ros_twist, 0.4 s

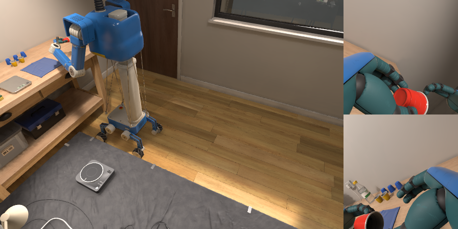R 567 -99 314, 0 98 -19, 100 0 0, 61, tips 15 9 124, 21 85 126, 4 86 125. L 564 12 310, 0 -98 -19, -100 0 0, 31, tips 15 -23 125, 21 -68 125, 4 -69 125. Base. Camera -1186 1266 1169, 33 -65 -68, -89 -45 0

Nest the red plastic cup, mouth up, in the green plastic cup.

right_twist: {linear: {x: 0.006, y: 0.084, z: -0.001}, angular: {x: 0.37, y: 0.01, z: -0.02}}
right_gripper: {position: 0.060}
right_thumb: {thumb_x: 0.000, thumb_y: -0.006, thumb_z: 0.000}
right_index: {index_x: 0.000, index_y: -0.002, index_z: -0.001}
right_middle: {middle_x: 0.000, middle_y: -0.005, middle_z: 0.000}
left_twist: {linear: {x: 0.011, y: -0.033, z: 0.001}, angular: {x: -0.36, y: 0.01, z: -0.02}}
left_gripper: {position: 0.016}
left_thumb: {thumb_x: 0.000, thumb_y: 0.000, thumb_z: 0.000}
left_index: {index_x: 0.000, index_y: 0.000, index_z: 0.000}
left_middle: {middle_x: 0.000, middle_y: 0.000, middle_z: 0.000}
cmd_vel: {linear: {x: 0.000, y: 0.000}, angular: {z: 0.000}}
